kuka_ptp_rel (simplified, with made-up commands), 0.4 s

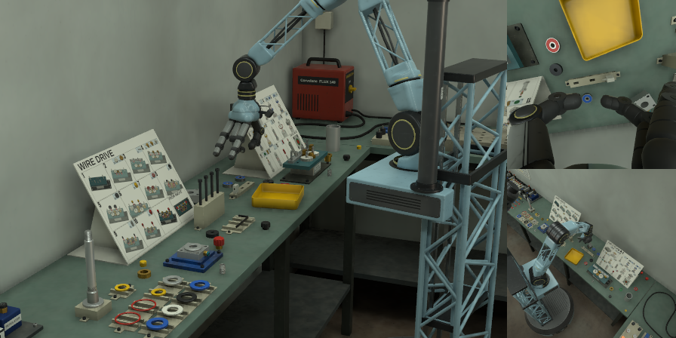R joints 16 23 32 115 -17 46 -64, 622 103 149, 1 0 -100, 2 100 0, 30, tips 0 -28 158, 30 122 159, 0 25 160, -30 124 157. Torso joints 479. Base. Camera -812 2098 809, 55 -78 -28, -82 -57 -1

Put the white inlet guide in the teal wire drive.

PTP_REL {A1 -5.68, A2 6.74, A3 0.03, A4 -1.05, A5 -6.72, A6 -3.01, A7 -2.39}
GRIP(29.4)
